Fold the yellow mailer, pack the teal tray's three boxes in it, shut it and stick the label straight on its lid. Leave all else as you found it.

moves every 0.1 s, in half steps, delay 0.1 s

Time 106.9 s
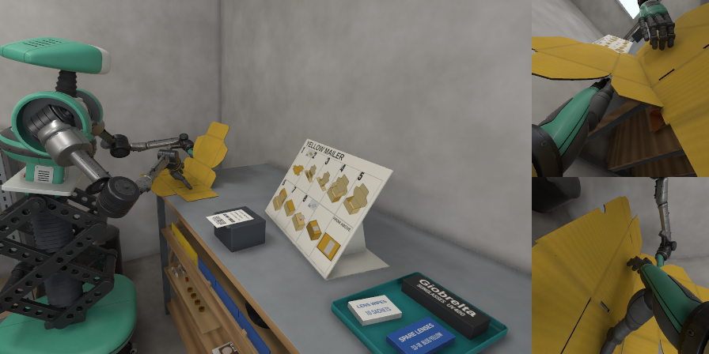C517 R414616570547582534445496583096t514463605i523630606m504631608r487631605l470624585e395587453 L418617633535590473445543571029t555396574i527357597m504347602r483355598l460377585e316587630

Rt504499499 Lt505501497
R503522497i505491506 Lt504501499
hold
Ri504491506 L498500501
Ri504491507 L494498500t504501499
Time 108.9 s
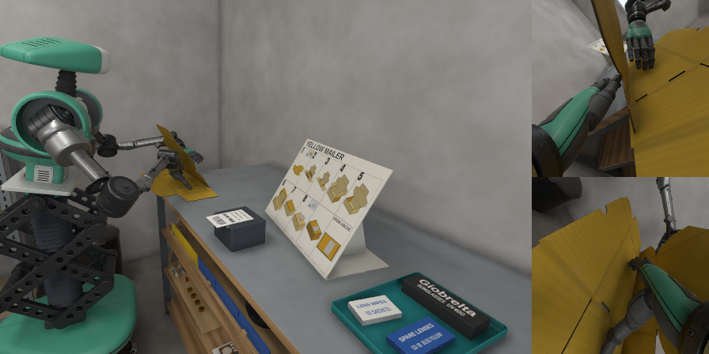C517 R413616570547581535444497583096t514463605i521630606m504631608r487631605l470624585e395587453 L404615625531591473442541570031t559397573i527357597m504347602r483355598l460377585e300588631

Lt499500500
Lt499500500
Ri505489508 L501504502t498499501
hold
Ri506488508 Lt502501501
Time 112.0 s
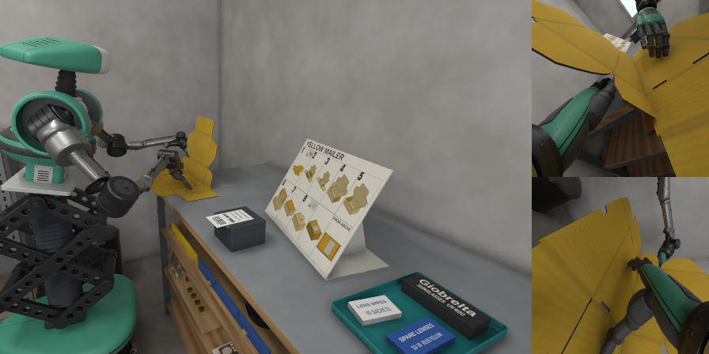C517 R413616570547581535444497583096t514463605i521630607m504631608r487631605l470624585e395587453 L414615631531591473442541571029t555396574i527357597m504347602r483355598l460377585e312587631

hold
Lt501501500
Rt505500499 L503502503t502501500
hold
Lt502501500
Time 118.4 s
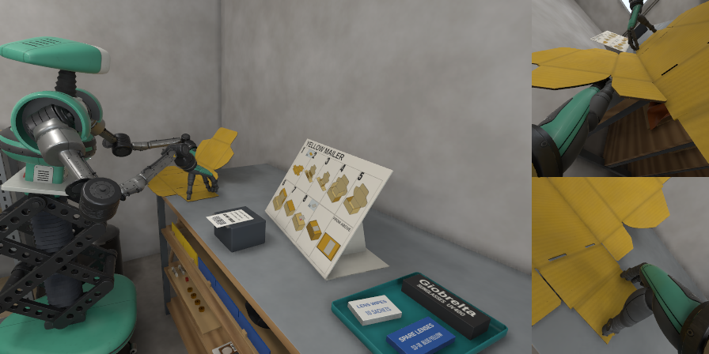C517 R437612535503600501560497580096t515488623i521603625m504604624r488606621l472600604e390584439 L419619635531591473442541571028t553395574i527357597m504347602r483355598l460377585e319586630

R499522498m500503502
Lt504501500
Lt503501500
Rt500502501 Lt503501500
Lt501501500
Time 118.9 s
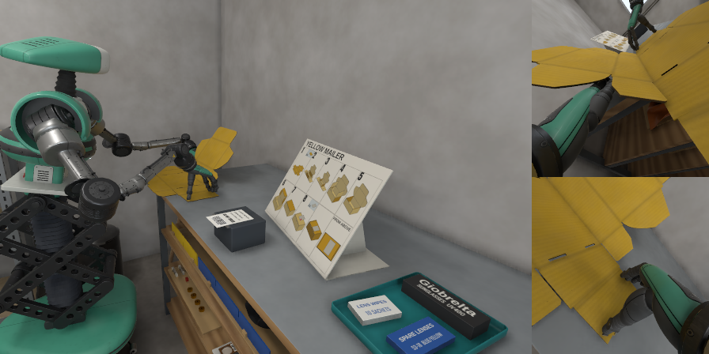C517 R437612535503600502560497580096t515488623i521603625m504604626r488606621l472601604e390584439 L419619635531591473442541571029t555396574i527357597m504347602r483355598l460377585e319586630

Rm499504501 Lt502501500
L500498500t501501500
R500522500m499504500 L497496497501500502500t501500500
Rt501502501 L492492494502500501500
Rm500505500 L485486491505500503500
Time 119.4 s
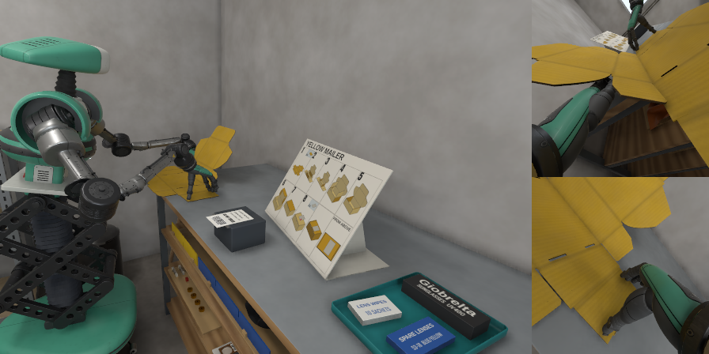C517 R437612535503600502560497580096t515489623i521603625m504604626r488606621l472601604e390584439 L418618634531591473442540571030t556397575i527357597m504347602r483355598l460377585e318586630

L478484487t500500499
R499522498 L470486481t501500499
L465490478501500502500t501500499
Rm499505500 L465494476t501500499
Rm499505500 L465500478
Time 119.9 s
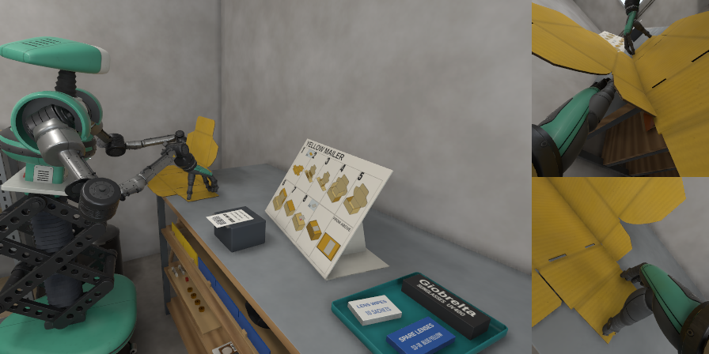C517 R437612535503600502560497580096t514489623i521603625m504605625r488606621l472601604e390584439 L412615631530592476441538572029t555396574i527357597m504347602r483355598l460377585e309587632

L465508478t501500500
Rt503502501 L467512478t501500500e459498500
Rt504502501 L470518479500502500500t503501500
Rt505502501 L473522482t505502500
L478526485t508503500
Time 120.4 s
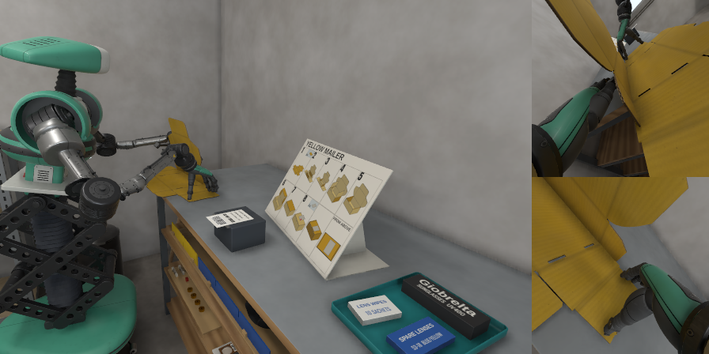C517 R437612535503600501559497580096t512489623i521603625m505606625r488606621l472601604e390583439 L403616625529593476441537572028t551394574i527357597m504347602r483355598l460377585e298587631

Rt506501501 L483524490t507503501
L488520495t507503501
Rt507501501m498503501 L493516498t507504502
Lt509505502
Lt510506503
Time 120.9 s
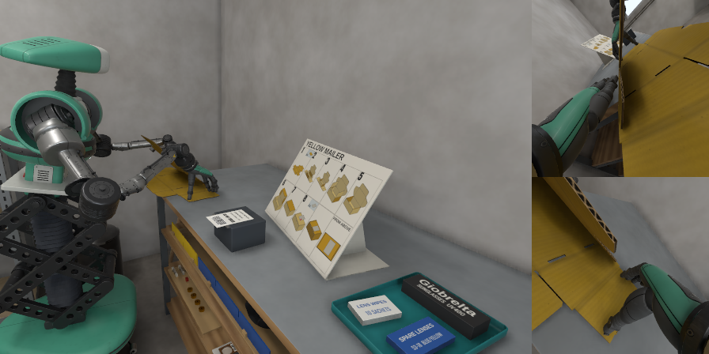C517 R437612535503600501559497580096t513490623i521603625m505606625r488606621l472601604e390583439 L398620622529592475441538571027t551394573i527357597m504347602r483355598l460377585e293588630

Rt506501500 Lt509505503
Rm497503500 Lt509505504
Rt505501500
Rm497502500
Lt511507503
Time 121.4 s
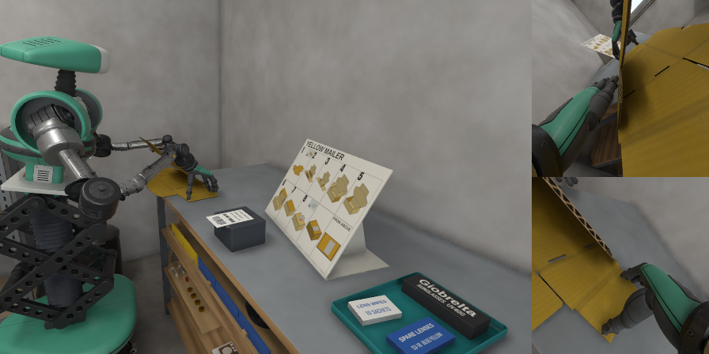C517 R437612535503600501559497581096t516489623i521603625m504606625r488606621l472601604e390583439 L398620622529592475441538571027t552394573i527357597m504347602r483355598l460377585e293588630

Lt512507503
Rm498502501 Lt513508503
Lt512507503
Rt503502500m498501501
Lt513507503
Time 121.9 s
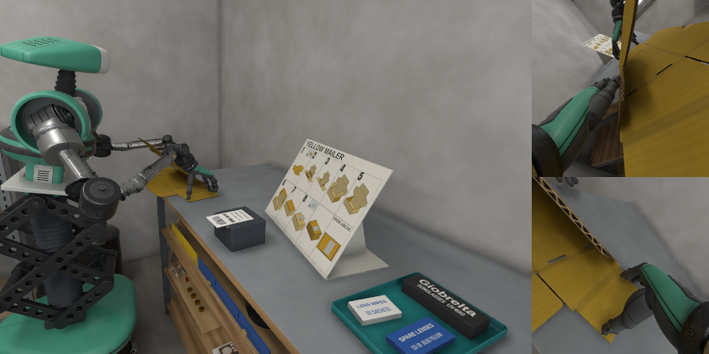C517 R437612535503600501559497581096t516488623i521603625m504606625r488606621l472601604e390583439 L398620622529592475441538571029t555396574i527357597m504347602r483355598l460377585e293588630

Rt504503500 L503506503
Rt505504501m497500502 L505500505t511507502
Rm497499502 L512494505t506505503
L517488510t507505501
Rt502504501 L525484516t500501502
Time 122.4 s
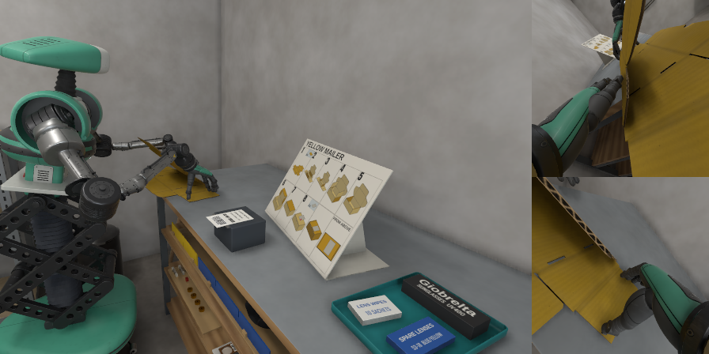C517 R437612535503600501559497581096t518489623i521603625m504607625r488606621l472602604e390584439 L399619622529592475441538571033t561400576i527357597m504347602r483355598l460377585e294588630

Rt501504501m498499501 L530480521t498500501
L537482521t495498501
Rm498498501 L541490522t498498499
Rt500504501 L541498522t497498500
L534500520t498499499
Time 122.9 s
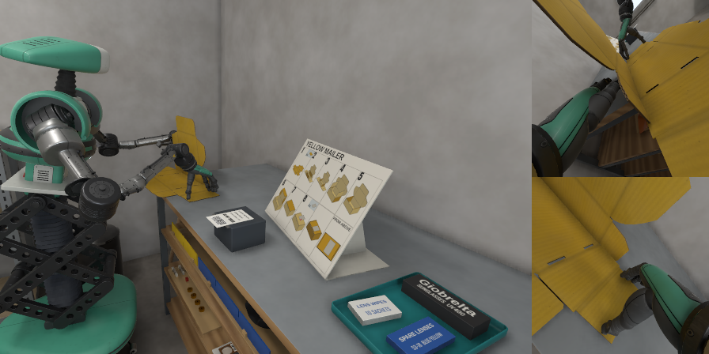C517 R437612535503600501559497581096t517489623i521603625m504607625r488606621l472602604e390584439 L406615627529593476441537572033t558399577i527357597m504347602r483355598l460377585e303587632

L527502516t499498498
Rt499504500m498497501 L522502513t499498497
L515502509
Rt499504501
hold
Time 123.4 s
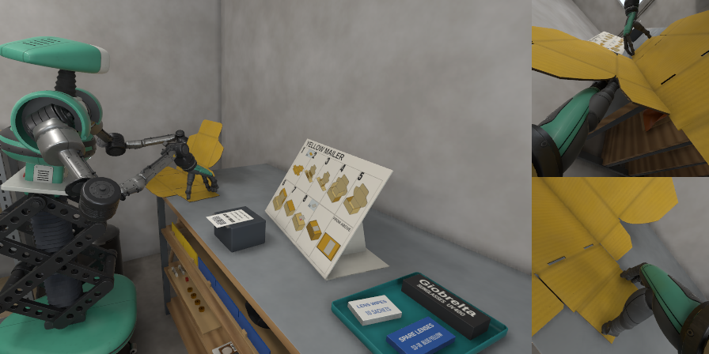C517 R437612535503600501559497580096t517489622i521603625m504607625r488606621l472602603e390584439 L412615631529592476442537572030t556396575i527357597m504347602r483355598l460377585e311586632

Rt498504501m499496501
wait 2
Rm499496502
hold
Rt498504500m499495502
Lt499499500
Rt497504500
Lt500499500
Rt497503501m500494502 Lt501500500
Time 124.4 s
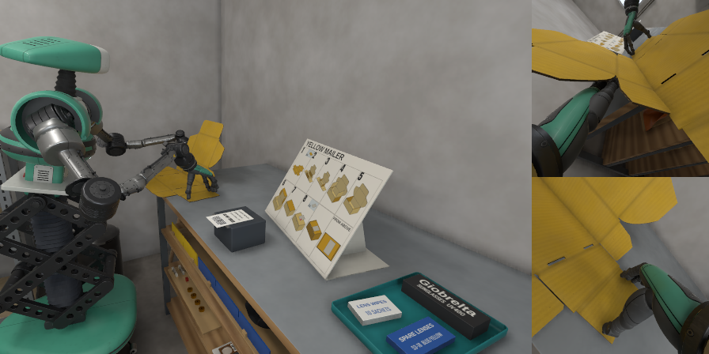C517 R437612535502600501560498580096t516490622i521603625m504607625r488606621l472602603e390584439 L412615631529592476442537572029t555396574i527357597m504347602r483355598l460377585e310586632

R501516498t497494498i500511495m500504498r500509496l500509494 L501502504
R501504496t497490496i500512493m500507495r500510495l500513490 L495504512498500501500
R499490498497498505500t498484491i500521487m499519488r500518489l499516487 L488504524497500503500
R500474500499494502500t501481487i500519485m499521485r500517487l497515485 L480504536497498503500
R497470503498488501500t504484489m500513490 L473502548497498503500
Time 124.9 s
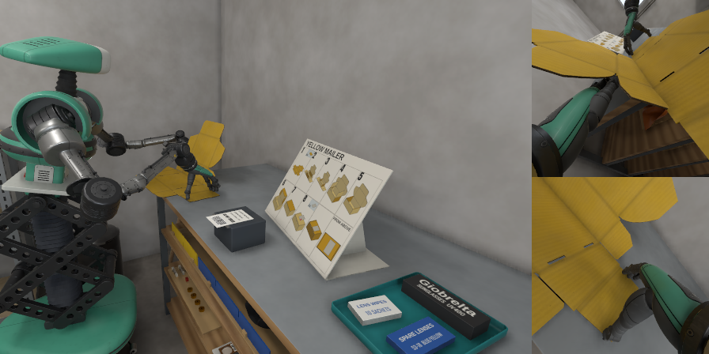C517 R437612535501600500560499580096t513480618i521615619m504615620r487617616l472613596e391583439 L411615633528592475441538572030t557396574i527357597m504347602r483355598l460377585e310586632

R493480506498480501500t504490492i500507494m501508494r500507493 L467504556495498503500
R490490511498474501500m501503498r500503497l499504496 L462506560495500503500
R490492517501470502500 L460506560495500503500
R485494522501470502500 L457506559
R482494525500470500500t498500499 L455504557496498501500
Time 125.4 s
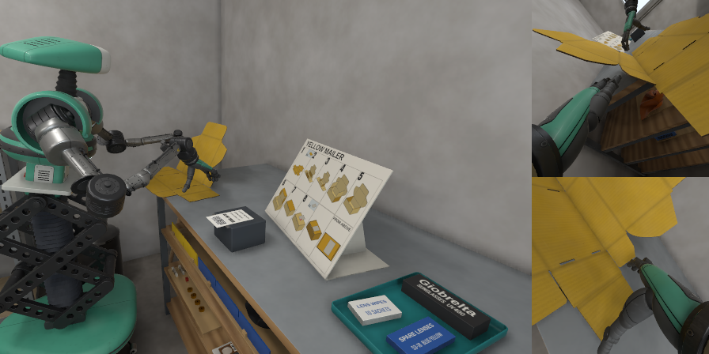C517 R435607537501600499543500590096t517463608i521630607m504630608r487631604l469624584e393581441 L402616647527592471440539569030t557396574i527357597m504347602r483355598l460377585e309583634

R478496528500472500500t498500499 L450502552498500499500
R476496529500472500500 L446502547498500499500
R475496531500470500500 L442502530498502499500e462490512
R476498533500470500500 L438504502
R478500533501472502500 L438504477498504501500
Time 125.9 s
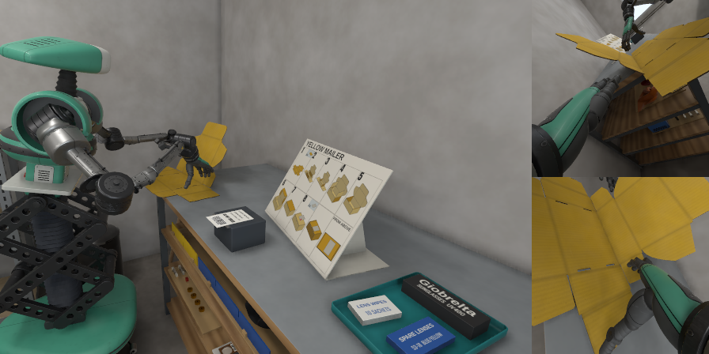C517 R430606544501600499518501598096t515464606i521630607m504630608r487631604l469625583e396582447 L389617660528591468440542568030t557396574i527357597m504347602r483355598l460377585e304580637

R477498531501472502500 L440502462
R476500529500472500500 L443504455498504501500
R478500528500470500500 L446502452498504501500
R480504528500470500500 L448500451498506499500
R481508530500472500500 L448502450
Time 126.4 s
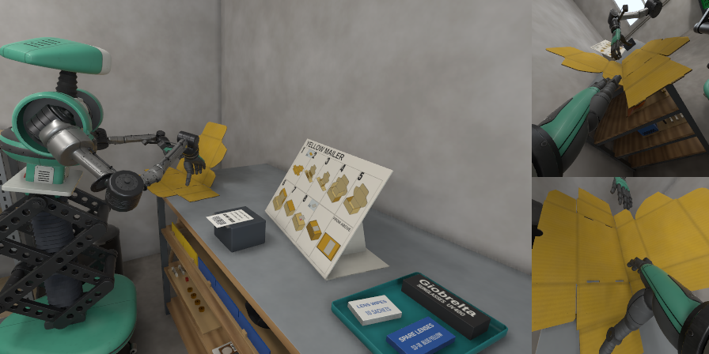C517 R424606552501600499492501600096t515464606i521630607m504630608r487631604l469625583e400583455 L374618650527590467442543570030t557396574i527357597m504347602r483355598l460377585e285580635

R481508530500472500500 L447506448498504501500
R479510532500472500500 L449506447498506501500
R478510535500472500500 L457506445498508499500e455502470
R476512535501470502500 L464506441498510499500
R476514535501470502500 L473506435496510499500
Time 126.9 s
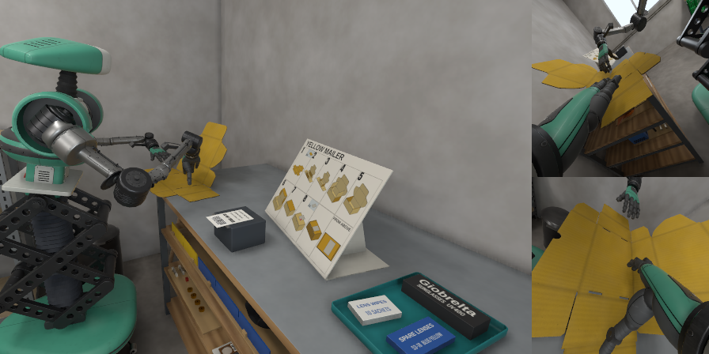C517 R419608561501600499466501594096t515464606i521630607m504630608r487631604l469625583e401583465 L361619637527590465446544572030t557396574i527357597m504347602r483355598l460377585e270582627

R476518535500472500500 L482506430496510499500
R478516535502474499500 L491504434496510499500
R481514530500476500500 L494502444498508499500
R486510524500482500500 L495502456498506501500
R490508519500488500500 L497500466498504501500
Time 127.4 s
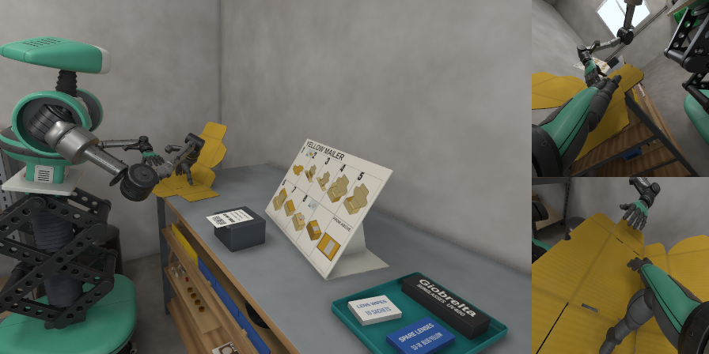C517 R413612569500600499445501584096t515464606i521630607m504630608r487631604l469625583e402583476 L357620621525589461452546575030t557396574i527357597m504347602r483355598l460377585e263584620

R493506512500492500500 L498500478
L499500490
hold
hold
hold
hold
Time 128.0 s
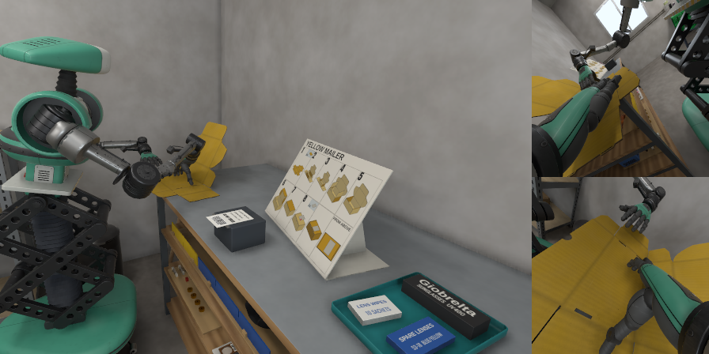C517 R411613572500600499438501579096t515464606i521630607m504630608r487631604l469625583e402582479 L356620615524588460454547575030t557396574i527357597m504347602r483355598l460377585e262584619

L499498498
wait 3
R502500499 B500500501
R507500496 B498499503
R513500495500502500500 B496499506
R516498492500504500500 B493498510
R520498491502506499500 B492497514
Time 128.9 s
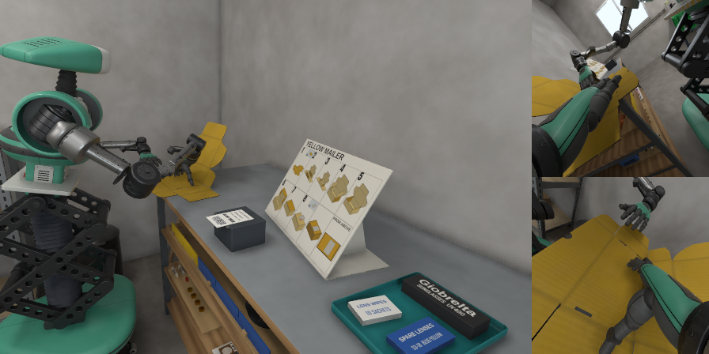C517 R412614572500600499438501579096t515464606i521630607m504630608r487631604l469625583e402582479 L355620615524588460453547575030t557396574i527357597m504347602r483355598l460377585e261584618

R526498489500508500500 B490496517
R532500488500508500500 B489496518
R536500487500508500500 B487495520
R538498486500508500500 B487495522
R540498486500508500500 B486495523
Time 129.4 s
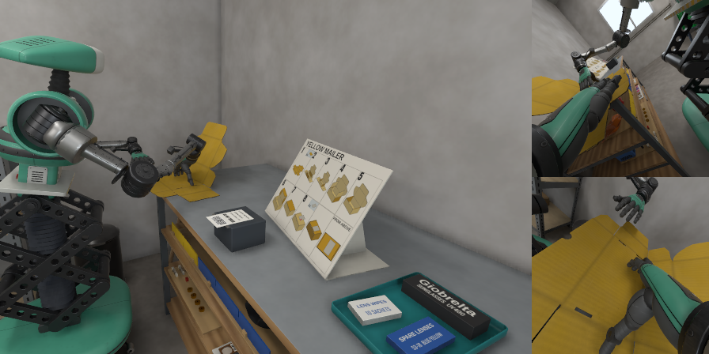C517 R412614572500600499439501579096t515464606i521630607m504630608r487631604l469625583e401581479 L345620614527588462449547572030t557396574i527357597m504347602r483355598l460377585e251584611

R540500486499510498500 B486495523
R538500486499510498500 B486495523
R536498487500508500500 B487495522
R534500487500506500500 B488495520
R530500488500506500500 B489496518
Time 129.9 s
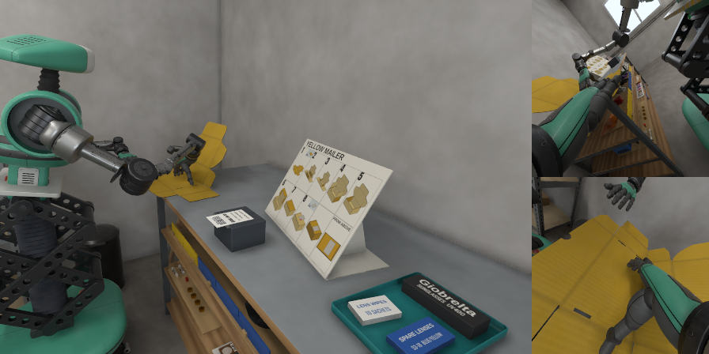C517 R412613573500600499438501579096t515464606i521630607m504630608r487631604l469625583e399580480 L331620611530588464443547568030t557396574i527357597m504347602r483355598l460377585e238584601

R527500491500506500500 L500500500 B491497515
R519500495500506500500 B492498512
R515500496 B494498509
B497499505
hold
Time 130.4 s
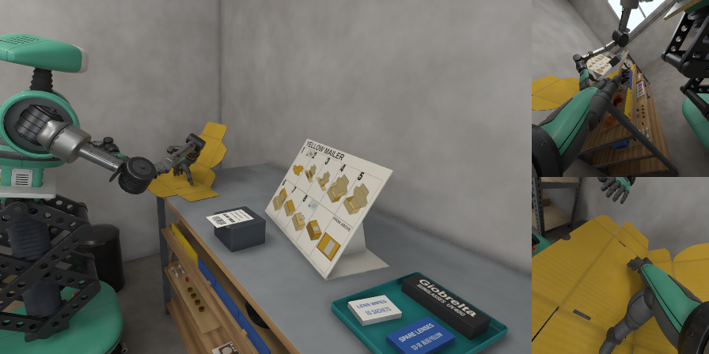C517 R411613573500600499438501579096t515464606i521630607m504630608r487631604l469625583e398579481 L323620609531588465440547565030t557396574i527357597m504347602r483355598l460377585e230584594

R502500499
hold
hold
hold
R500500500
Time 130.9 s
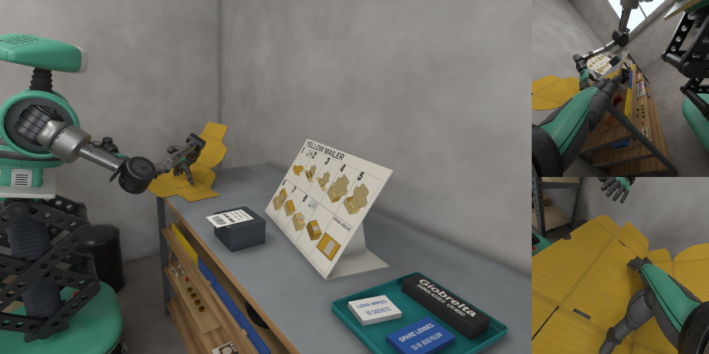C517 R411613573500600499438501578096t515464606i521630607m504630608r487631604l469625583e398579481 L322620609532588466439547564030t557396574i527357597m504347602r483355598l460377585e229584594

hold
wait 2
L499508498499500498500
L499518496499500496500
R499502498 L498530492498500494500
L499540490498500492500
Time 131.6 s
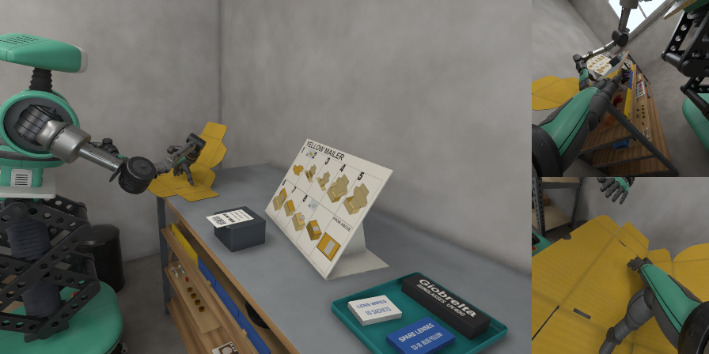C517 R411613573500600499438501578096t515464606i521630607m504630608r487631604l469625583e398579481 L322622609533588465440548564030t557396574i527357597m504347602r483355598l460377585e230585593

R499502498 L502550483499498488500
R500502500 L504556476498498486500
R500504500 L511556470498498486500
L520550466498498486500
R499502498 L530542463498498486500
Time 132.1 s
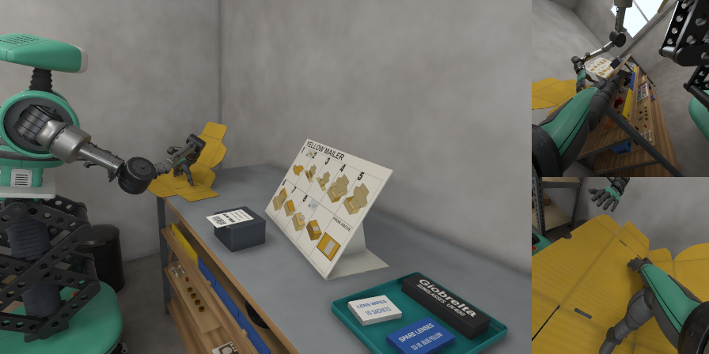C517 R411614573500600499438501578096t515464606i521630607m504630608r487631604l469625583e398579480 L323634604542583464445555563030t557396574i527357597m504347602r483355598l460377585e232591586

R499502498 L537534461499500488500
L544524455501500489500
R500502500 L546516453500498492500e516518483
R499502498 L543506450
R499502498 L541500450499500498500
